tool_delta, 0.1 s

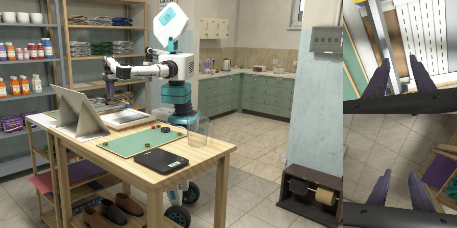R -191 395 2555, 0 100 1, -44 0 -90, 38. L -416 427 1964, -2 100 0, 65 1 -76, 44. Base. Camera 572, 0 26 96, 100 -1 0

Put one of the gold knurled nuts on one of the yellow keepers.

R500500500 L539534514500501502494 B500500500
